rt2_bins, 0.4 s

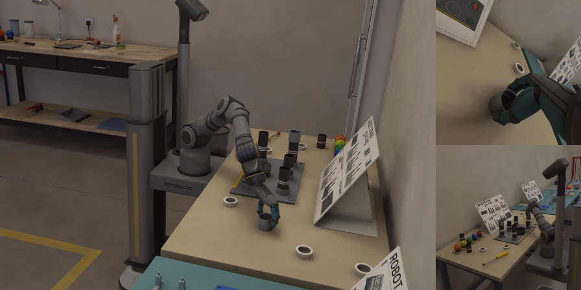R 449 -457 26, 0 0 -100, 77 -64 0, 43, tips 13 10 105, 18 66 106, 4 66 106. Base. Camera 594 -1607 701, -25 90 -36, 96 28 5

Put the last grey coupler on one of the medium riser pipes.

0 127 132 154 128 128 130 171 129 135 126 128 127 127 128 130 127 128 128 128
